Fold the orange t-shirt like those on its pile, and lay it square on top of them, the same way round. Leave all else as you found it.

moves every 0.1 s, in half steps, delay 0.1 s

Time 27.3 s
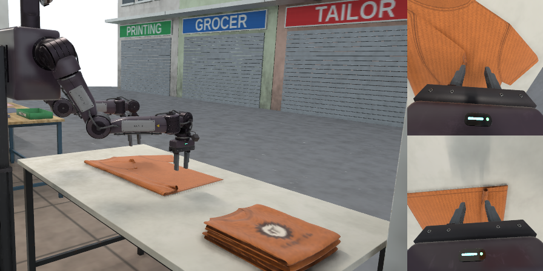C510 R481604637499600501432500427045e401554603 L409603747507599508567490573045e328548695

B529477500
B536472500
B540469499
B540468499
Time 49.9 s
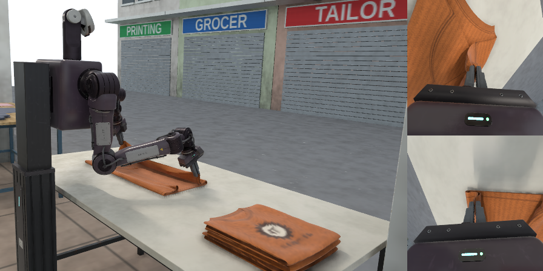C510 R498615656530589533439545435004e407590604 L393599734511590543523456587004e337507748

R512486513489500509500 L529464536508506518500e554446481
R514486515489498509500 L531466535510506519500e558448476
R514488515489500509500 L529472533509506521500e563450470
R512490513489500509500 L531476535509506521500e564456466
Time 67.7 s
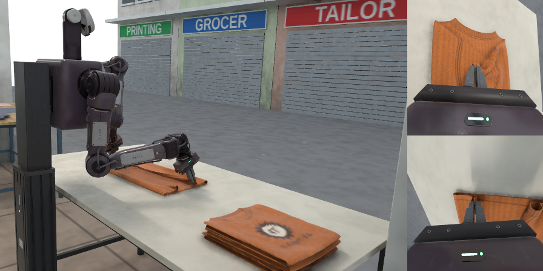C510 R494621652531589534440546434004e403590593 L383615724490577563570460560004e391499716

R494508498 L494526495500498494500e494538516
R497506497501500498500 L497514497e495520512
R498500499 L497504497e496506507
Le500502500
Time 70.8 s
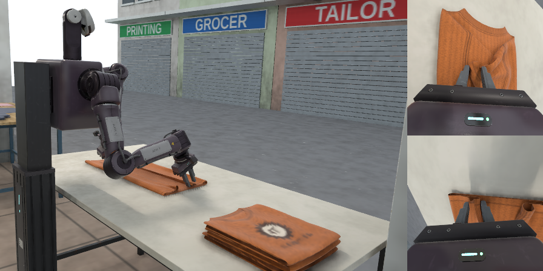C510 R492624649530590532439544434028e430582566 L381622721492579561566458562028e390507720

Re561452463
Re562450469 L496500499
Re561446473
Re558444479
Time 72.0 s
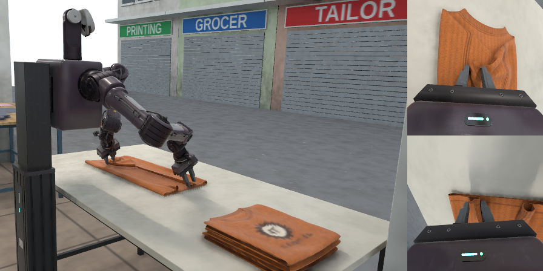C510 R493624649530590532439544434028e463548552 L381622721492579561566458562028e390507720

Re522466508
R496498499500498500505e519470509 L497500500498500499505
R495498496497500503500e513484509 L497500495496498499500
R491498492495500506500 L494500489494496498500
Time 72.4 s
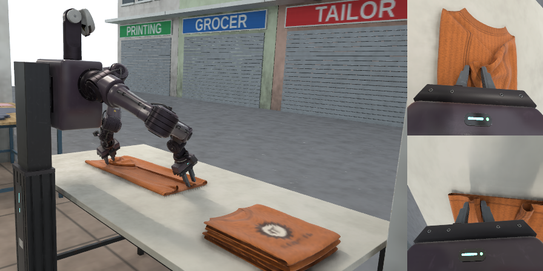C510 R492624649530590533440544434028e468540554 L381622721492579561566459562028e390507721

R488498489491500508500 L492500482491496495500
R486498488489500509500 L493502478490496494500
R485500487488500511500 L491504477490494494500
R483500486488500511500 L488504474488494495500
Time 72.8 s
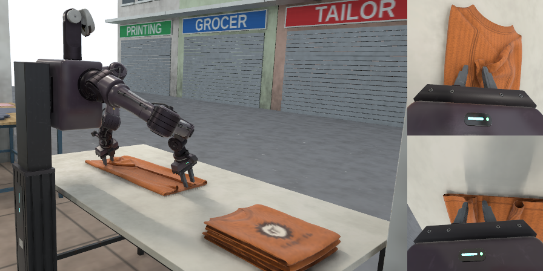C510 R490624647525593527437537432033e469540556 L380622718493583555563461567033e387506723

R483500486488500511500 L487502473487496494500
R483502486488500511500 L487500475488496492500
R485500487488500511500 L487500475490494494500
R486496485488500511500 L488500474488494495500
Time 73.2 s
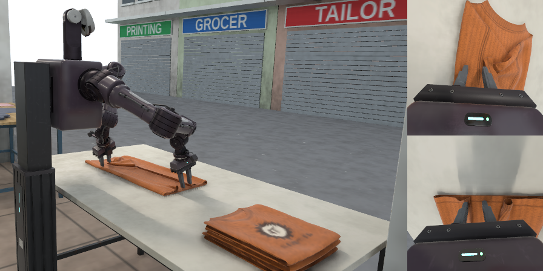C510 R487624644517597519434525429033e470542559 L378623712495588548559464573033e384505726

R488490487489500509500 L488496477488496495500
R489484491492500506500e510494516 L489490480491496495500e479498518
R491478495492500506500e514486517 L489482482493496496500e471500525
R495472496492500506504e516484522 L491474486493498496503e468490525
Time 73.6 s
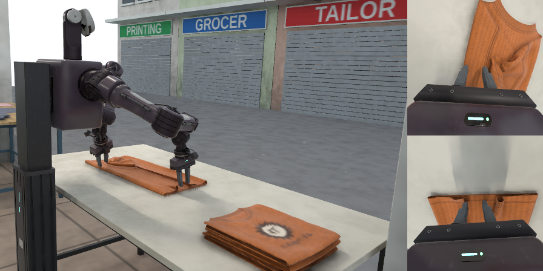C510 R485622641509599511433514427033e472542562 L376621706497592540554468578033e381504729

R498468499e514480515 L494468492
R502466501499500502506e512476511 L498464496498500499506
R503466503e511478509 L500464497
R503470505e511480512 L498466499500500500507
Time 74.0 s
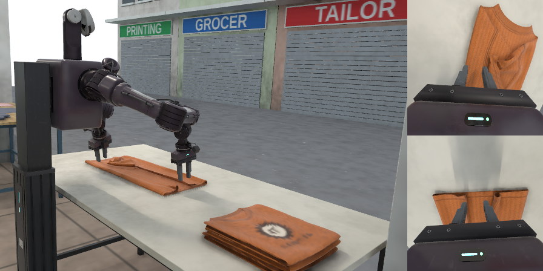C510 R485615641506599508433510427039e475537564 L375614705498593537553470579038e376500733

R505476510e509486514 L496472499
R505482512e508490515 L496480499
L497490500
R499496502500500500504
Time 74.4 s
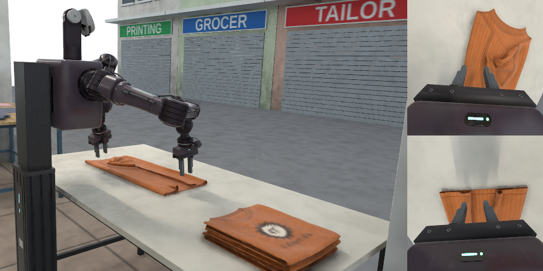C510 R487611643506599508433510427039e477533566 L375609705498593537554470579040e373495733

hold
hold
hold
R497498500500500500497
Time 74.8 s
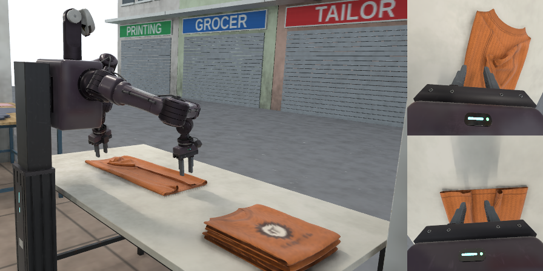C510 R487611643506599508432510427043e477533566 L375609705498593537553470579040e373495733

hold
hold
R497494500 L496494499
R497482500e502486507 L496482499e499486502
R497466500e502468507 L497468500e500468500
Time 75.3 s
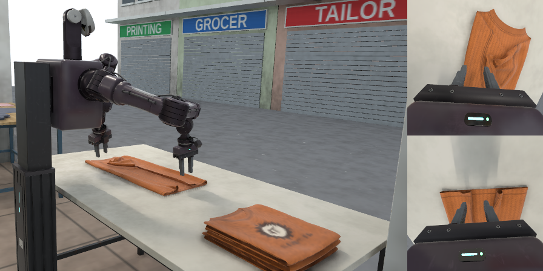C510 R487610643506599508432510427040e477533566 L375608705498593537553470579040e373494733

R497454500e502458504 L497456500e497456500
R497448500e502458504 L498448499e493452502
R497448500e502458504 L498448499e493452502
R497454500e502460504 L497456500e496456502
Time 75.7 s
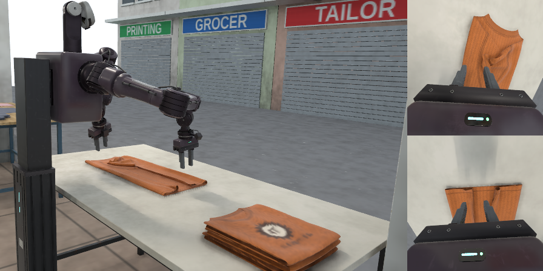C510 R487601643506599508433510427040e477524566 L375599705498593537553470579040e373485733

R498462499e500462506 L497464500e502464501
R498476499e500468506 L497478500e504476501
hold
hold
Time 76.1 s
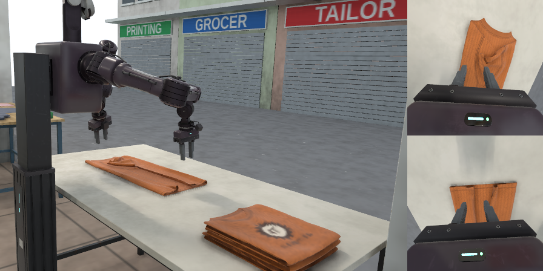C510 R487593643506599508432510427040e477516567 L375591705498593537553470579040e373477733

hold
hold
hold
B499498502
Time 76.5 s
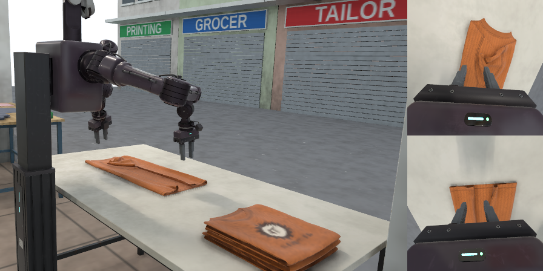C510 R487593643506599508432510427040e477515567 L375591705498593537553470579040e373477733

L497498500 B497493507
B494484516
B490475525
B486467534
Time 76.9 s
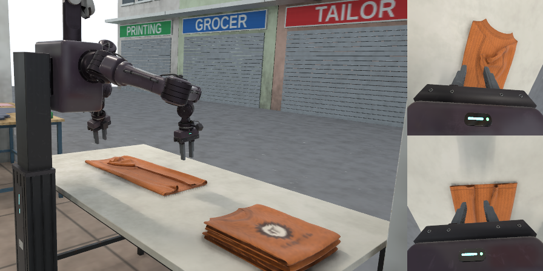C510 R487593644506599508434510426040e479515566 L374591703497593537552470580040e372477730

B484460541
B482453547
B480448552
B479444556
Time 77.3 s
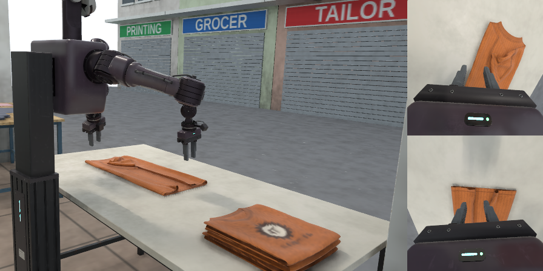C510 R491593642505599509444510418040e492515564 L371591686492593536541470586040e366477714

B479442559
B478440560
B478441560
B479442558
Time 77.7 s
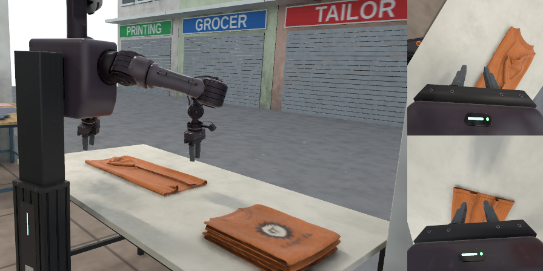C510 R497593641503599510459510409040e512515565 L371591663486593534525470592040e360477689

B480446555
B481450551
B483456545
B485462538
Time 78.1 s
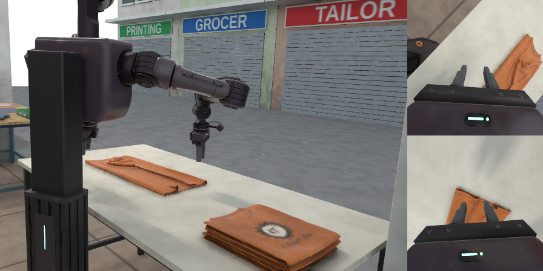C510 R502593640501599510475510404040e530515569 L375591641480593532509470595040e359477665

B488470530
B491478523
B495487514
hold
